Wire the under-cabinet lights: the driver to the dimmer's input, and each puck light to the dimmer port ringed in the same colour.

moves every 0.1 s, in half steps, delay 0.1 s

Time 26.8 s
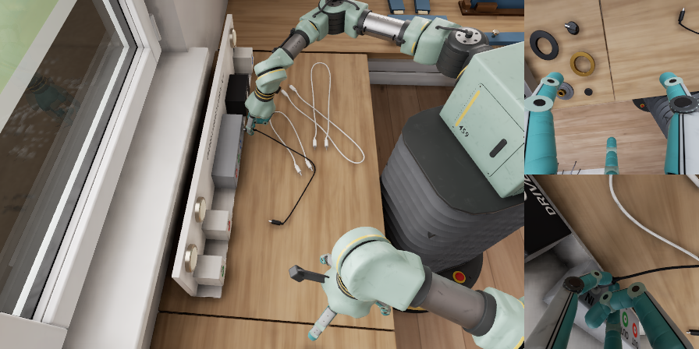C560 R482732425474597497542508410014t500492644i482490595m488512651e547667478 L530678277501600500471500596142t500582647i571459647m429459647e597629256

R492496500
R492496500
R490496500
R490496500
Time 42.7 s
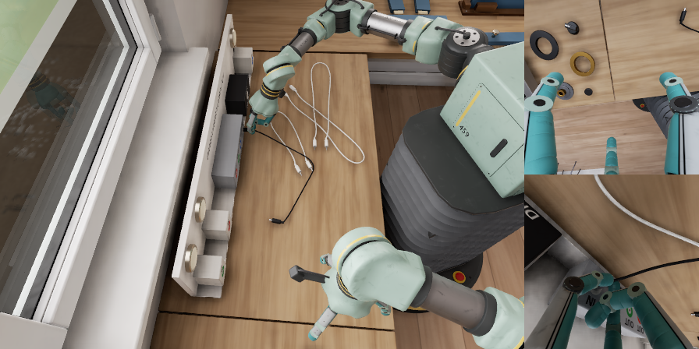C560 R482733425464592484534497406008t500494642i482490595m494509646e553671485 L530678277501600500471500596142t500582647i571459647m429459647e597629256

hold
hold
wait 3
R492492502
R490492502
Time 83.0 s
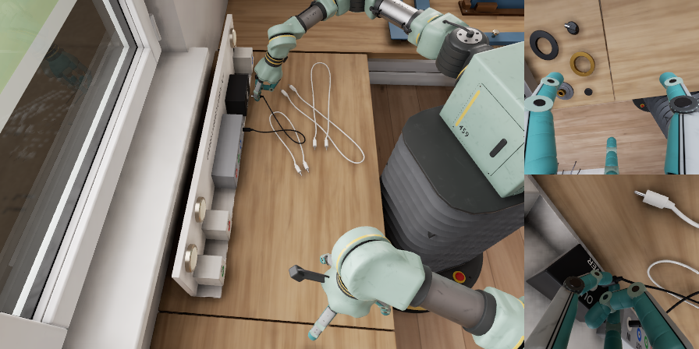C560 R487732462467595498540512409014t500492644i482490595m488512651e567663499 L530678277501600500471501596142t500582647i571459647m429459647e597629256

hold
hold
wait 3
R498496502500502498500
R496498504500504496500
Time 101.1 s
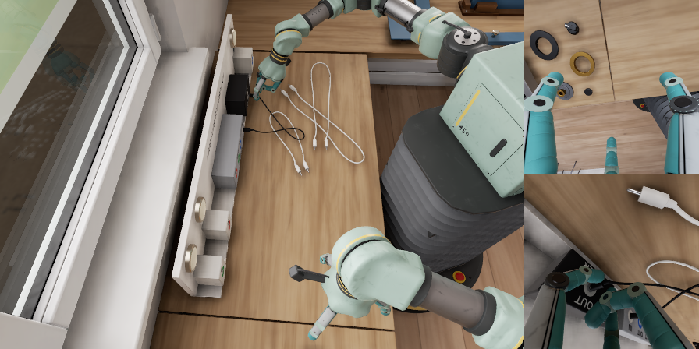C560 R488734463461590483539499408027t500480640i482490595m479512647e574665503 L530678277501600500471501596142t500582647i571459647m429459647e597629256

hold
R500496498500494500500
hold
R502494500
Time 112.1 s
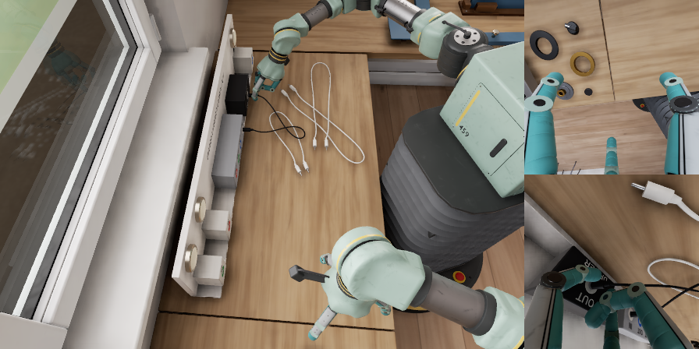C560 R487734463461590482539499408032t500475640i482490595m477514647e573665503 L530678277501600500471501596142t500582647i571459647m429459647e597629256

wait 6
R502494498
hold
R502492498
hold
hold
hold
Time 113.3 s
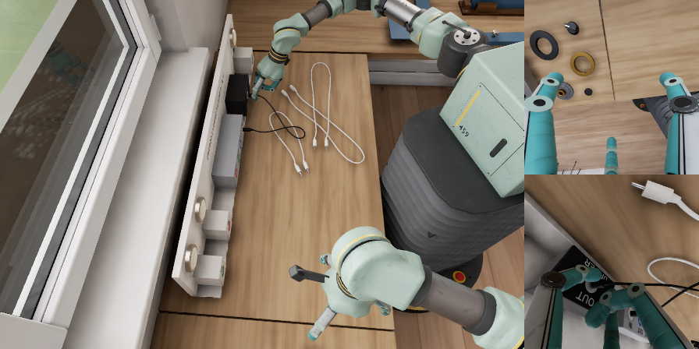C560 R487733463461590482539499408032t500475640i482490595m477514647e573665503 L530678277501600500471501596142t500582647i571459647m429459647e597629256

Rt500513499m508495500
Rt500510503m507496501
Rt500511503m507496501
Rt500512500m507496500
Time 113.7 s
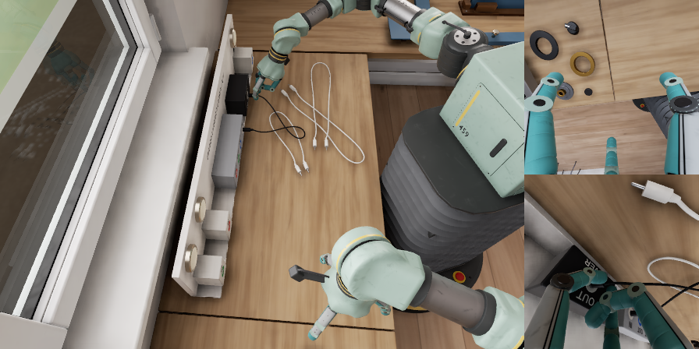C560 R487733463461590482539499408021t500485641i482490595m482510648e573665503 L530678277501600500471501596142t500582647i571459647m429459647e597629256

Rt500513498m509495499
Rm508495498
Rt500507497m509495498
Rt500509494m510492496
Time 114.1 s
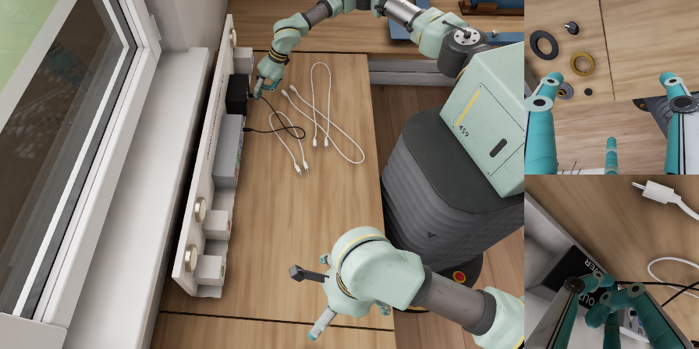C560 R487733463461590482539499408010t500496642i482490595m488508649e573665503 L530678277501600500471501596142t500582647i571459647m429459647e597629256

Rt500508494
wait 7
R500496500
R498496500
R496496500
R494494500
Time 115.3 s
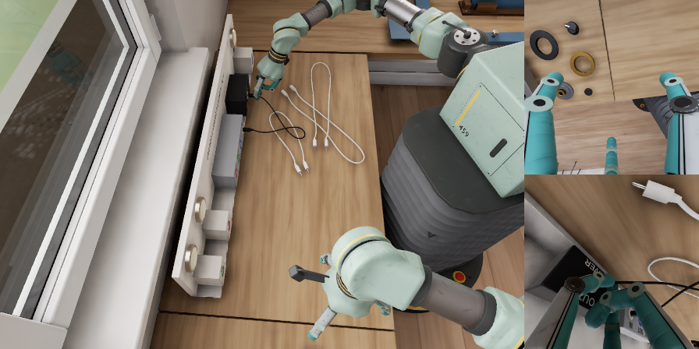C560 R487733463461590482539499408009t500496641i482490595m489509649e573665503 L530678277501600500471501596142t500582647i571459647m429459647e597629256

R490494500
R488494502
R488494502
R488492502
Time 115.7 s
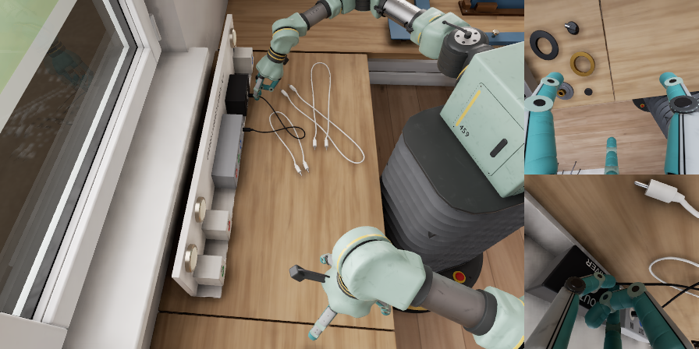C560 R486733463462591482539498408009t500498640i482490595m490511649e572665502 L530678277501600500471500596142t500582647i571459647m429459647e597629256

R490492500
Rt500500499
Rt500501498
Rt500501497
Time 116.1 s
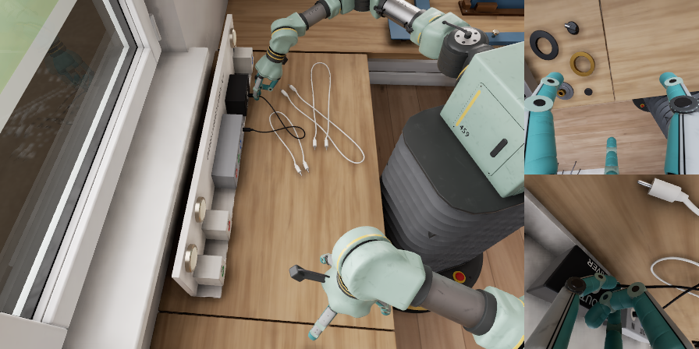C560 R486733463462591482539498408008t500499639i482490595m492512649e572665502 L530678277501600500471501596142t500582647i571459647m429459647e597629256

hold
Rt500503496
Rt500505495
hold
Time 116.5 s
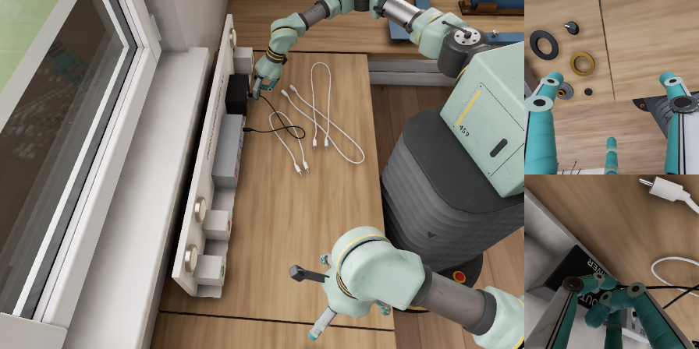C560 R485733463462591482539499408007t500498637i482490595m493511648e572665502 L530678277501600500471501596142t500582647i571459647m429459647e597629256

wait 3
R496494500
R496496500
R496498500
R498500500
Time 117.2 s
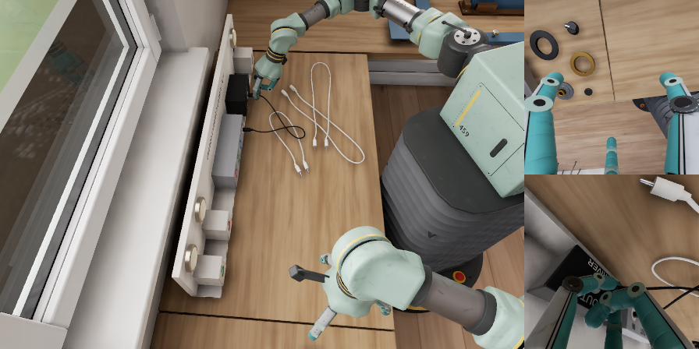C560 R485733463462591482539499408007t500499636i482490595m493511648e572665502 L530678277501600500471501596142t500582647i571459647m429459647e597629256

R498502500
R498502502
hold
hold
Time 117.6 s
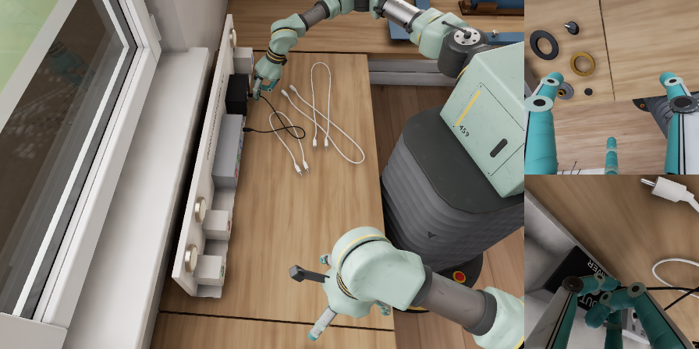C560 R485734463461590482539499408006t500500635i482490595m494511648e572665502 L530678277501600500471500596142t500582647i571459647m429459647e597629256

hold
hold
R498496500
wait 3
R498498500
R498500500
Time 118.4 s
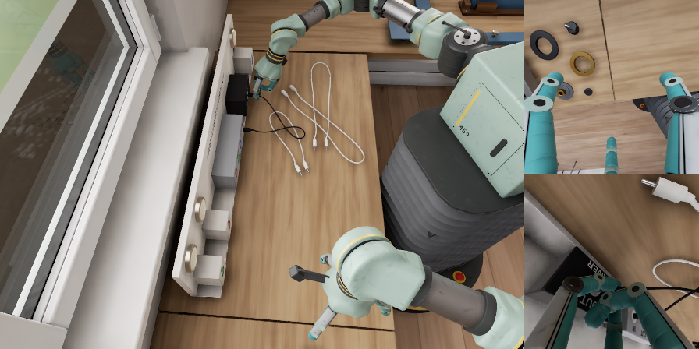C560 R485734463461590482539499408006t500500635i482490595m494511648e572665502 L530678277501600500471501596142t500582647i571459647m429459647e597629256

R498502502
R498502502
R496500502t500498506
R494498502t500498507
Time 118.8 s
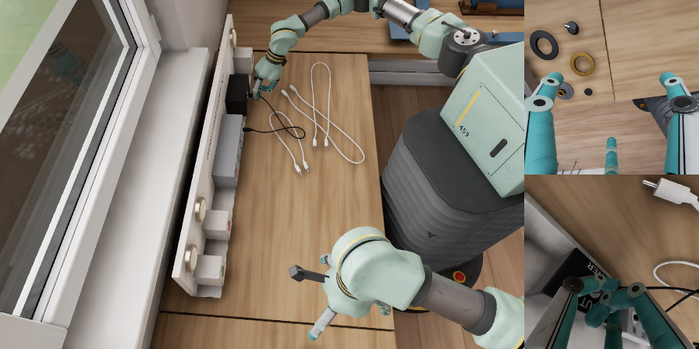C560 R485735464461590482539499408005t500501635i482490595m496509647e571666502 L530678277501600500471501596142t500582647i571459647m429459647e597629256

R492498502t500498507
R490498502t500499504
Rt500501501
Rt500501497
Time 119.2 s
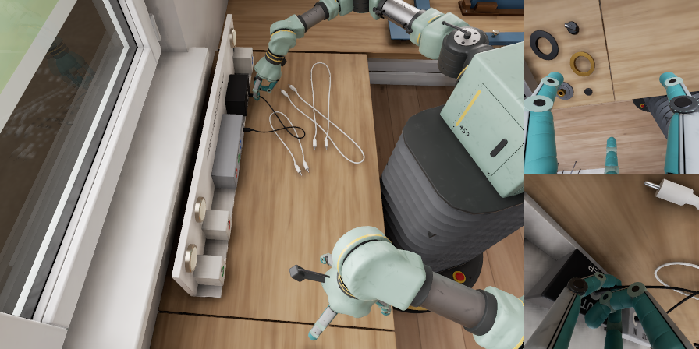C560 R485736464462591482539499408004t500499642i482490595m497509647e571666502 L530678277501600500471500596142t500582647i571459647m429459647e597629256

hold
hold
hold
hold
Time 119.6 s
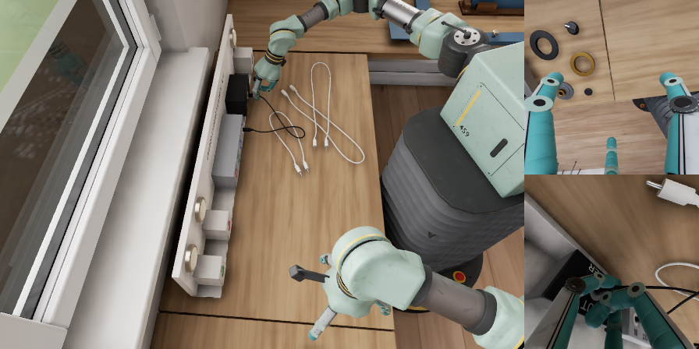C560 R484736464462591482539499408004t500498640i482490595m498508646e571666501 L530678277501600500471501596142t500582647i571459647m429459647e597629256

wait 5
R492492500
R492492498
R490490498
R488490498
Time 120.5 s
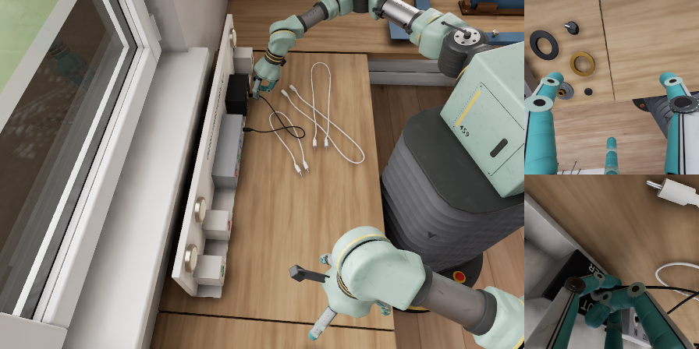C560 R484736464462591482539498408004t500498640i482490595m498508646e571666501 L530678277501600500471501596142t500582647i571459647m429459647e597629256

R486490498
R488492498
R490492498
hold
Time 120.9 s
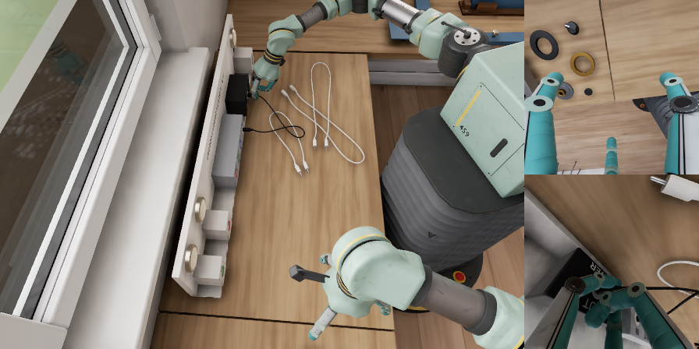C560 R483736464462591482539498408004t500498639i482490595m498508646e570666501 L530678277501600500471501596142t500582647i571459647m429459647e597629256

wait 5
Rt500502499
Rt500504496
R496494498
R500494498
R506494496t500504496
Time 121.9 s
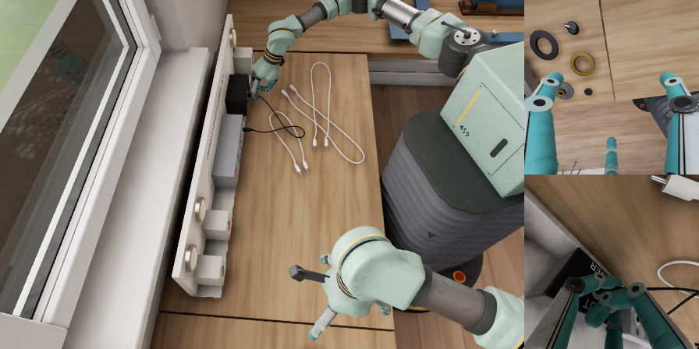C560 R483736464462591482539499408004t500499638i482490595m499508646e570666501 L530678277501600500471501596142t500582647i571459647m429459647e597629256

R510494496t500505496
R514496496
R516498498
hold
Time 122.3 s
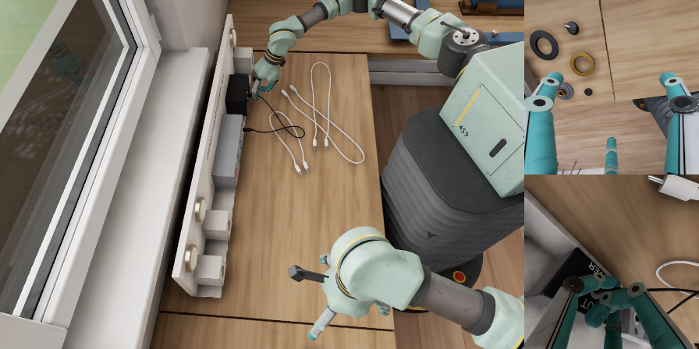C560 R484736464461590482539499408004t500498638i482490595m497507646e571666501 L530678277501600500471501596142t500582647i571459647m429459647e597629256

Rt500500502
hold
hold
R506496500t500502500
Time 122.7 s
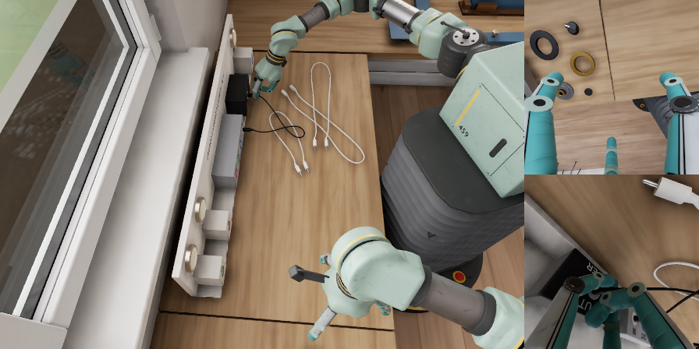C560 R485736464461590482539499408005t500496641i482490595m494504647e572666502 L530678277501600500471501596142t500582647i571459647m429459647e597629256

hold
Rt500493500m493503500
Rt500489502m493504500
Rt500489501m493504500
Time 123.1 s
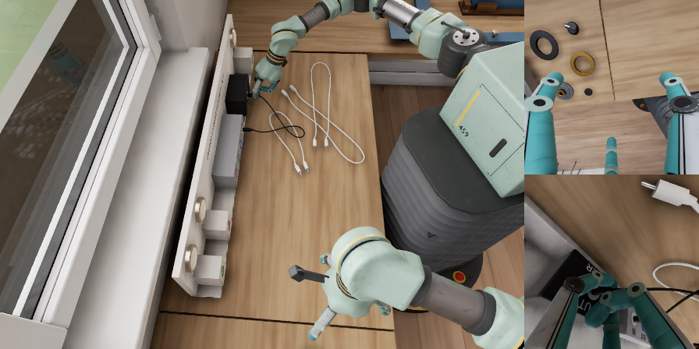C560 R486736464461590482539499408009t500493642i482490595m491505647e572666502 L530678277501600500471501596142t500582647i571459647m429459647e597629256

Rt500489501m493504499
Rt500489500m493504499
Rt500489500m492503499
Rt500493499m492502499
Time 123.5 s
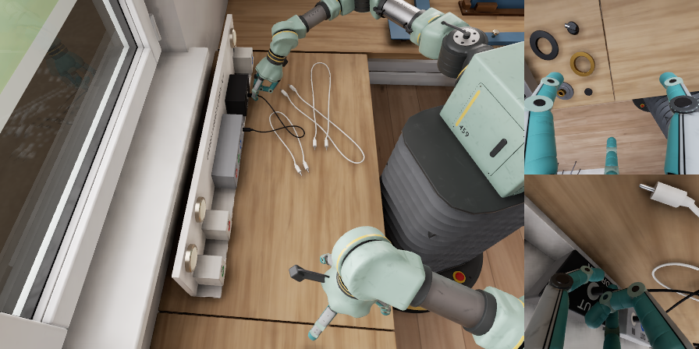C560 R486736464461590482539499408026t500476643i482490595m484511645e572666502 L530678277501600500471501596142t500582647i571459647m429459647e597629256

Rt500497498m490501499
Rt500501498m488501500
Rt500502498m487503502
Rm497502502
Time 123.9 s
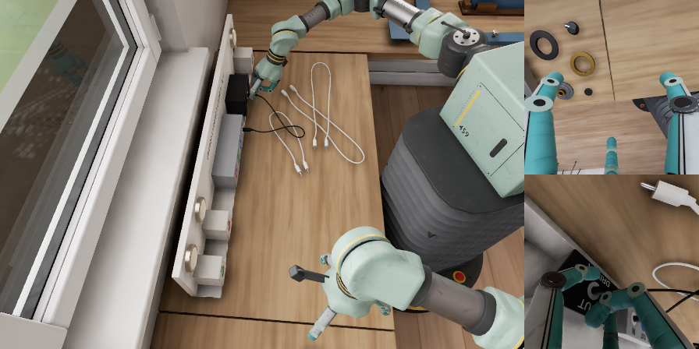C560 R486736464461590482539499408036t500474641i482490595m471513645e572666502 L530678277501600500471501596142t500582647i571459647m429459647e597629256

Rm504501502
Rm507499500
Rt500500499m506499500
hold
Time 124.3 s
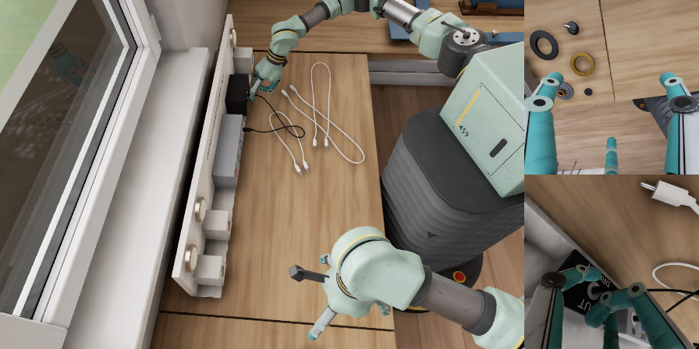C560 R486736464461590482539499408033t500475640i482490595m476513647e572666502 L530678277501600500471501596142t500582647i571459647m429459647e597629256

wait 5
R506496500
R510496500
hold
hold
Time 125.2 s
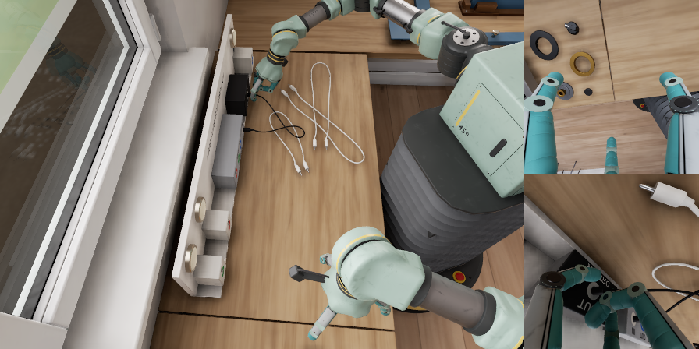C560 R486736464461590482539499408032t500475639i482490595m477513647e572666502 L530678277501600500471501596142t500582647i571459647m429459647e597629256

hold
R504498500
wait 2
R502496498t500511499m508495500
Rt500510504m507496501
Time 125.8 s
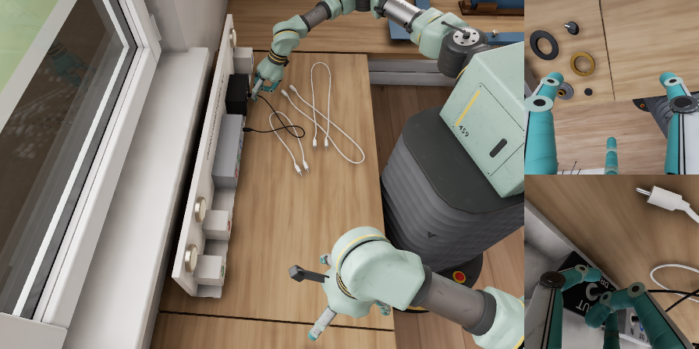C560 R487736464461590482539499408032t500475639i482490595m477513647e573666503 L530678277501600500471501596142t500582647i571459647m429459647e597629256

Rt500510503m507496501
Rt500512501m507496501
Rt500514498m508495500
Rm508495499
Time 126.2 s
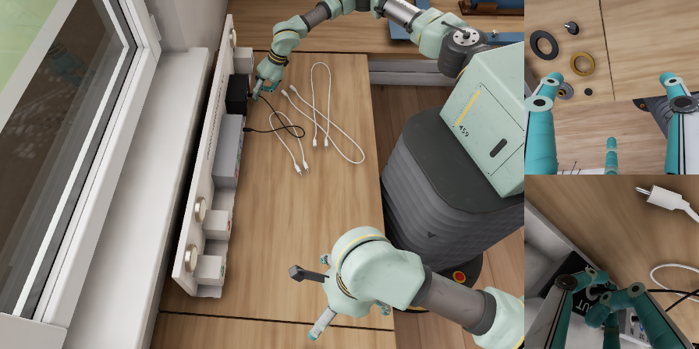C560 R487736464461590482539499408017t500488642i482490595m485509648e573666503 L530678277501600500471501596142t500582647i571459647m429459647e597629256

Rm511494496
Rt500501500m512493495
Rm509495496
Rm504497497
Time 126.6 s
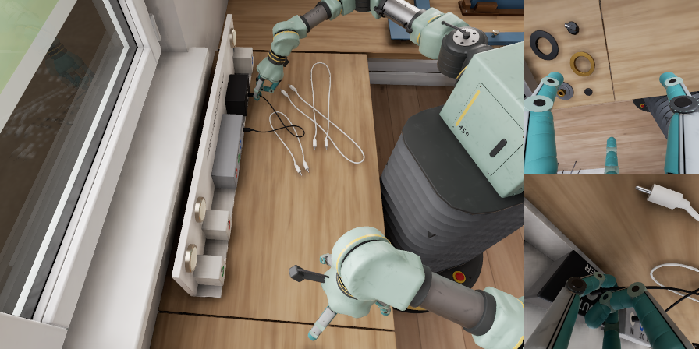C560 R486736464461590482539499408006t500497641i482490595m491505648e573666503 L530678277501600500471501596142t500582647i571459647m429459647e597629256

Rm502498498
Rm502499498
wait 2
R500494500
R498494500
R494494500
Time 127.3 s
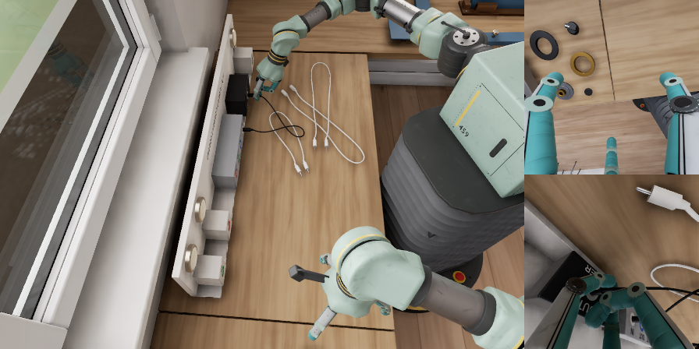C560 R487736464461590482539499408007t500498641i482490595m490506648e573666503 L530678277501600500471501596142t500582647i571459647m429459647e597629256

R492494500
R492492500m504495498
R492492500t500501499m505492497
R490492500t500501498m506489496
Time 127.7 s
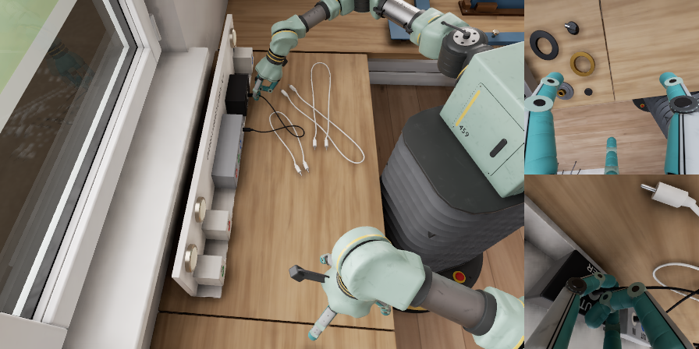C560 R485736464461590482539499408006t500498641i482490595m492507648e572666502 L530678277501600500471501596142t500582647i571459647m429459647e597629256

R490494500t500499498m506487494
R488494500t500498499m505485493
R488494502t500500498m504484493
R486492502t500504496m501485494
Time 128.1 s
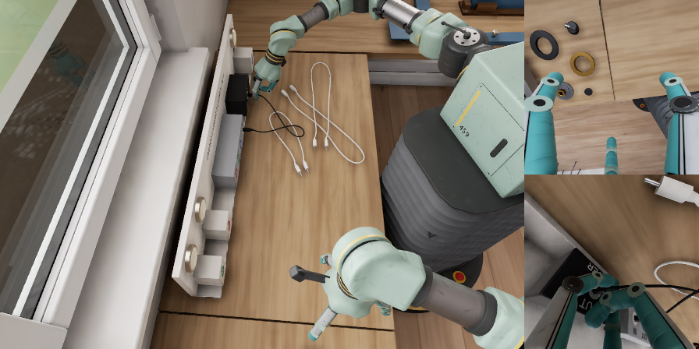C560 R484736463462591482539498408005t500495640i482490595m497505645e571666502 L530678277501600500471500596142t500582647i571459647m429459647e597629256

R486490504t500508494m498487497
hold
Rt500505500m493499503
Rt500509498m488496505
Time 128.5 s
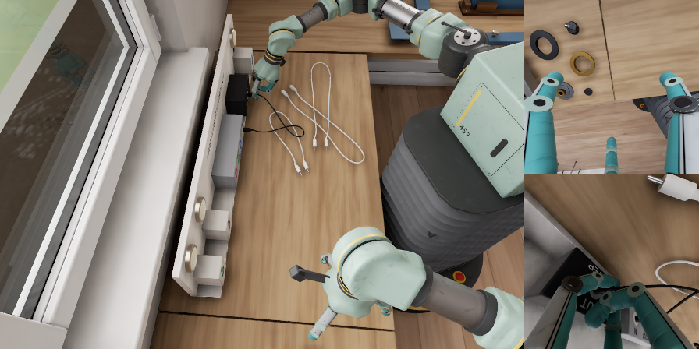C560 R484736464462591482539498408005t500497639i482490595m498507645e570666501 L530678277501600500471500596142t500582647i571459647m429459647e597629256

Rt500511496m485493505
Rt500510495m485493505
Rt500507494m487492504
Rt500501497m488492502
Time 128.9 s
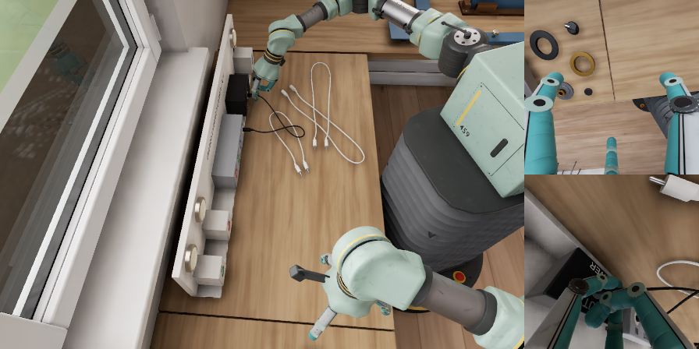C560 R484735464462591482539498408007t500502640i482490595m496512648e570666501 L530678277501600500471500596142t500582647i571459647m429459647e597629256

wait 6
R492494500
R492496502
R492498502
R492500502
